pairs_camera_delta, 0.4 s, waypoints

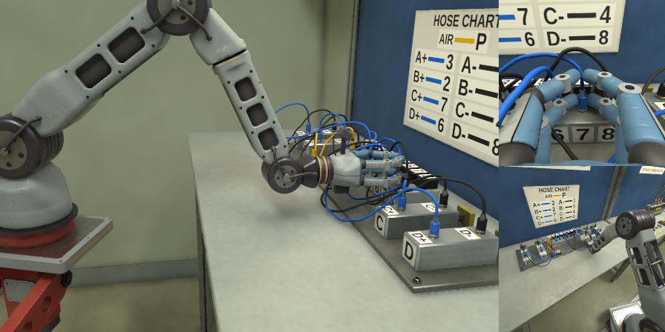R 315 1 965, 99 -4 15, 16 31 -94, 2, tips 19 -9 147, 18 9 146, -18 13 146, -18 -12 146. Base. Camera 402, 0 -95 -32

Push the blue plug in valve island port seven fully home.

position x=-41 y=-11 z=-11 grip=+20 thumb thumb_x=-1 thumb_y=-9 thumb_z=+0 index index_x=+0 index_y=+10 index_z=+1 middle middle_x=+0 middle_y=+5 middle_z=+0 ring ring_x=+0 ring_y=-6 ring_z=+0 | base forward=+0 left=+0 turn_left=+0.0
